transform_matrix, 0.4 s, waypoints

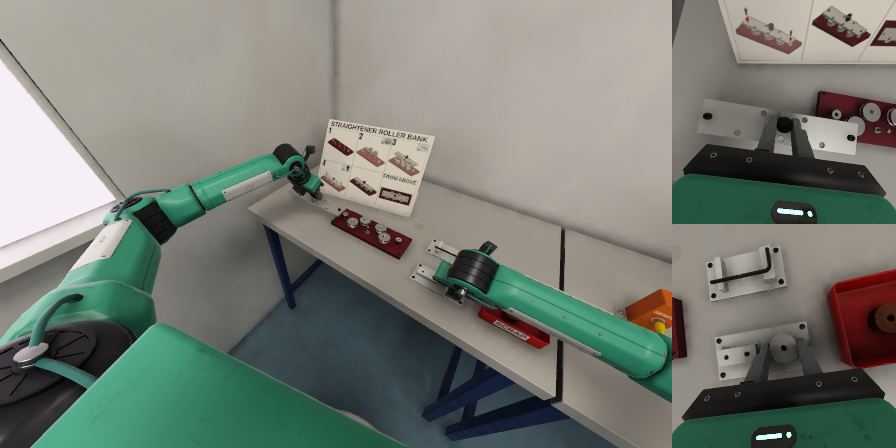R 568 -147 23, 46 -12 -88, -27 -96 0, 39. L 731 348 96, 48 -13 -87, -27 -96 0, 21. Base. Camera 133 32 579, 68 27 -68, 37 -93 0
right matrix: 0.848 -0.270 0.457 0.568 -0.240 -0.963 -0.124 -0.147 0.473 -0.005 -0.881 0.023; gripper: 0.039
left matrix: 0.838 -0.267 0.476 0.731 -0.233 -0.964 -0.130 0.348 0.493 -0.002 -0.870 0.096; gripper: 0.021
base: 0.000 0.000 0.000

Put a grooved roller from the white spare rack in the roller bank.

right matrix: 0.851 -0.270 0.451 0.572 -0.240 -0.963 -0.125 -0.137 0.468 -0.002 -0.884 0.052; gripper: 0.029
left matrix: 0.838 -0.264 0.477 0.731 -0.230 -0.964 -0.130 0.348 0.495 -0.001 -0.869 0.097; gripper: 0.000
base: 0.000 0.000 0.001
